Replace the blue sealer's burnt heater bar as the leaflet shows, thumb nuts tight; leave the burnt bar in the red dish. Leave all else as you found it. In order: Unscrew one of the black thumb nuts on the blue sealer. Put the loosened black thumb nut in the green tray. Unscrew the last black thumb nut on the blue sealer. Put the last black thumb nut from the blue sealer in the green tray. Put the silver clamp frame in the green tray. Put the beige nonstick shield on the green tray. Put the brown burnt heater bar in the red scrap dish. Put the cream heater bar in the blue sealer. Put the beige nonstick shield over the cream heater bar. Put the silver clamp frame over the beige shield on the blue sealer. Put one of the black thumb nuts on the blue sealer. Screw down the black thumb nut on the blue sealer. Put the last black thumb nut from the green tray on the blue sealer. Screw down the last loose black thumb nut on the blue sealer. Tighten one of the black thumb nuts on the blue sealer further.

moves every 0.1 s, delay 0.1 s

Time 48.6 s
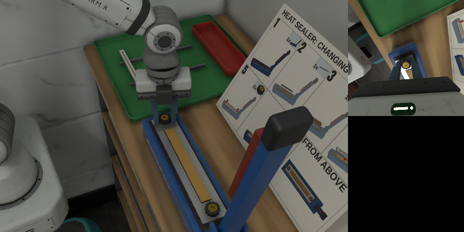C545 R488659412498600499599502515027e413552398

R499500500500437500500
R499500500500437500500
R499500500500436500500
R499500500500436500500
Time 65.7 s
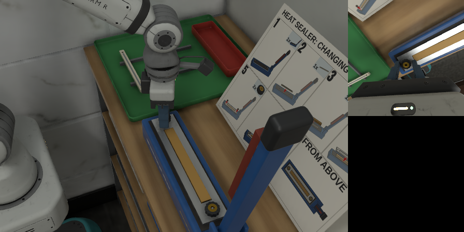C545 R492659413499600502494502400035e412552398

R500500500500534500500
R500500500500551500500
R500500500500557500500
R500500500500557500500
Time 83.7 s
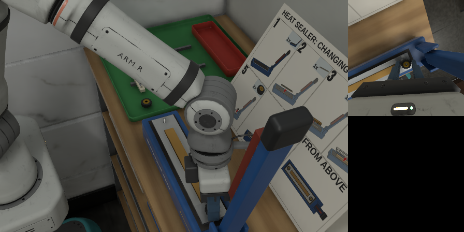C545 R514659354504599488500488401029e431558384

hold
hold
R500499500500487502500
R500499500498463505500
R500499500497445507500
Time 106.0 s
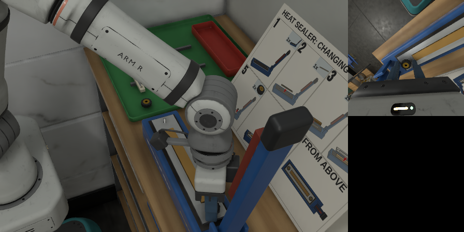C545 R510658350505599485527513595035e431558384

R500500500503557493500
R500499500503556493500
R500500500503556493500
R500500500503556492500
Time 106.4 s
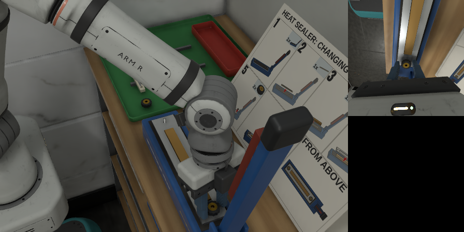C545 R510659352504599485589504546035e431558384

R500500500503557492500
R500500500503557493500
R500499500503556493500
R500500500502544494500
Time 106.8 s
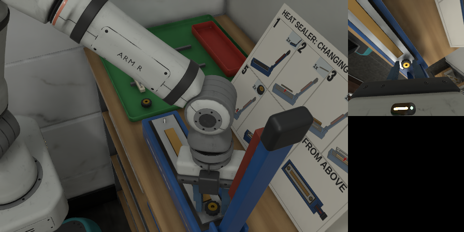C545 R511659354503599487594493468035e431558384

R500500500501523497500
hold
R500500500
hold
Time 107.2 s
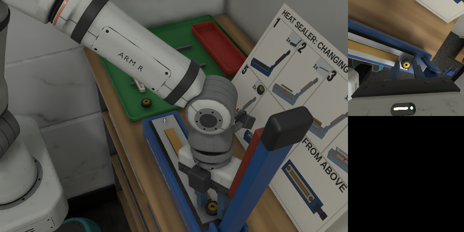C545 R512659354503599487574490433035e431558384

R499499500500500500487
hold
R500500500
hold
hold
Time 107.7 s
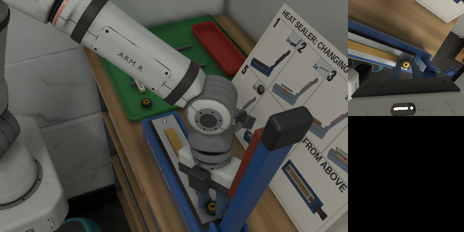C545 R512659354503599487574489433027e431558384

hold
R500500501500488501500
R500500500499467504500
R500500500497450506500
R499500501497444508500
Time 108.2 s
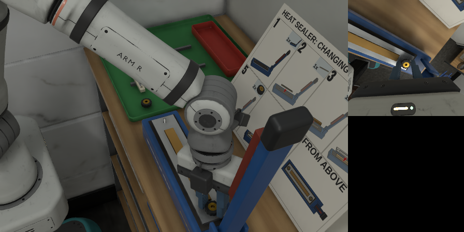C545 R511659354503599487586491450027e431558384

R499500501497443508500
R499500501497444508500
R499501501497444508500
R499501501497443508500
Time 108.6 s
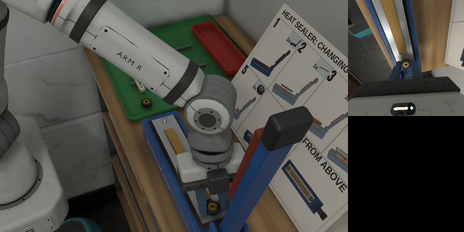C545 R510659352504599485596500527027e431558385

R499500501497443509500
R499500500497444509500
R499500500496444509500
R499500500496443508500
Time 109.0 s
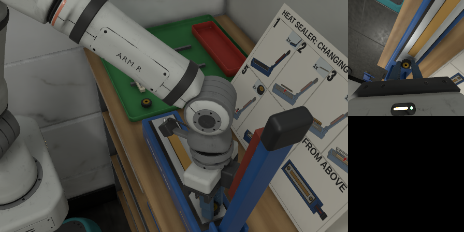C545 R510659351506599486547510588027e431558384

R500500500496443508500
R500500500496444507500
R499500500496444507500
R499500500496443507500
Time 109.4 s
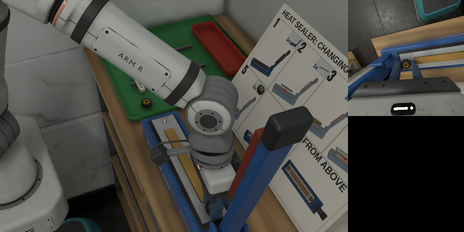C545 R512658349506599486468515594027e431558384

R500500500497443508500
R500500500497444508500
R500499500498456506500
R499497500499477502500
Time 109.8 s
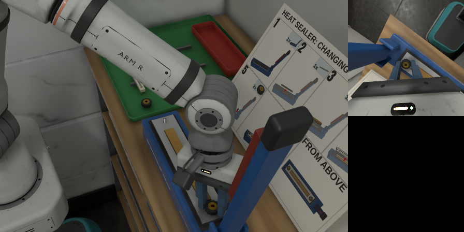C545 R514658350506599487409511541027e431558384

R499495500
hold
hold
hold
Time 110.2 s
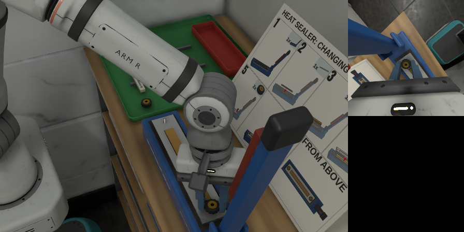C545 R514657350507599488403510521027e430557385

R500495500500500501490
R500490501
R498483505
R495480512
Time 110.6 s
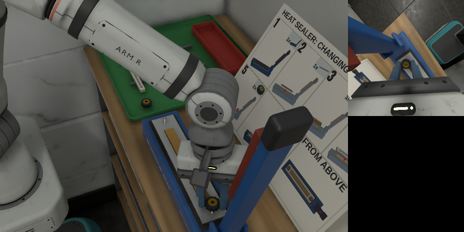C545 R514654351506599488403509521026e430557385

R490483526500502499500
R486491540500506499500
R485497550502518499500
R486500553504530499500
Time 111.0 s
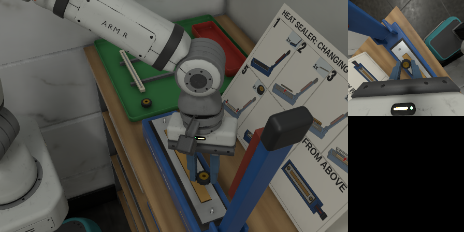C545 R510649363507599487404510527026e423555389

R488502554506541499500
R489502555506547499500
R490503556506550499500
R490503556505550500500
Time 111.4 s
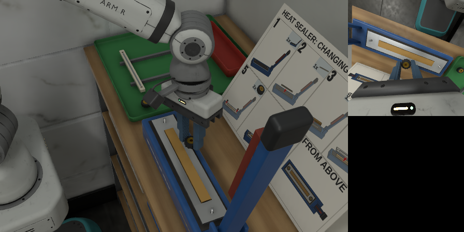C545 R504649385503600491436509576026e419553394

R490503556504551501500
R489503556504551502500
R489503556503551502500
R489503556503550502500
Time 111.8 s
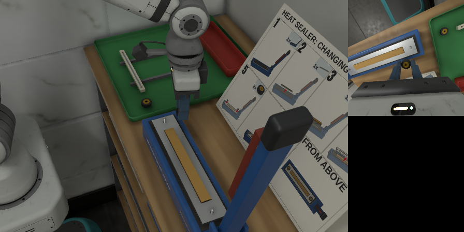C545 R498651408497600496502504600026e419554398

R490502556502550503500
R491503556502550504500
R491508554501549505500
R491515551501546505500
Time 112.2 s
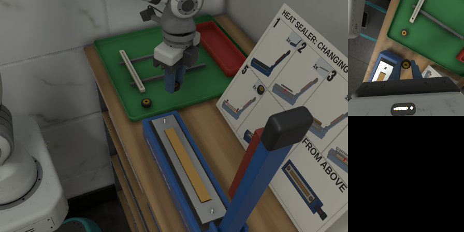C545 R494652432492600501566504575026e421554403

R493526540501536505500
R496534527501525503500
R499539514500514502500
R500538506
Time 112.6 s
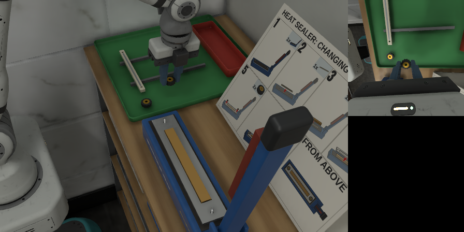C545 R491663448488599506592509538026e427557409

R500530501
R500521500
R500512500
R500508500
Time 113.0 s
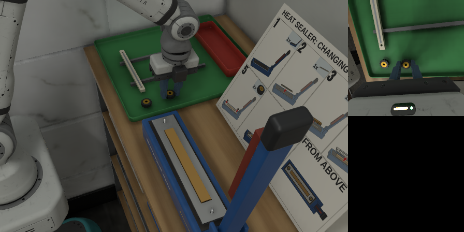C545 R491674449488599506593509536026e434560412

hold
hold
R500501500500501500537
hold
hold
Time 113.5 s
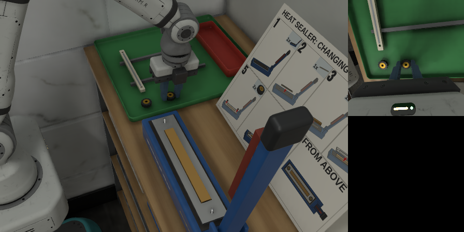C545 R491675449488599507593509535026e434560413

hold
hold
hold
R500500500
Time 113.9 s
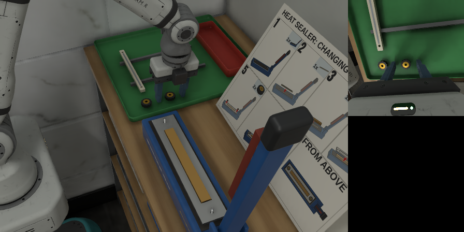C545 R491676449488599507593509535061e435560413

hold
R500499500
R499495500
R499488499
R499477499
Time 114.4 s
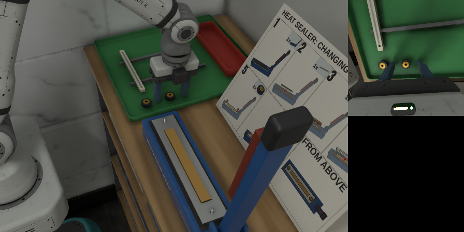C545 R491675449488599507593509535063e434560413

R500466499
R501456496
R502451489
R503458474499500499500
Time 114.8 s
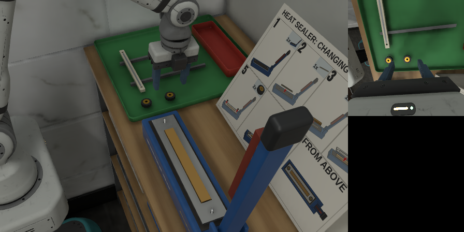C545 R491662448488599507593509535063e428557409

R505470460498500498500
R506485449498500498500
R507495444498500498500
R508501443498500497500
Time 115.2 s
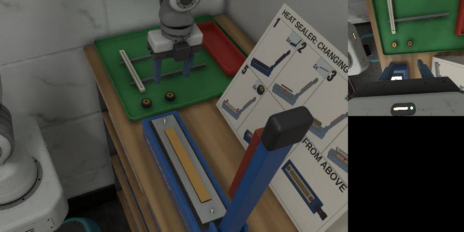C545 R493649433490599505593507535063e419554403

R508502443497501497500
R508502442497501497500
R508502442497500497500
R508502443497500497500
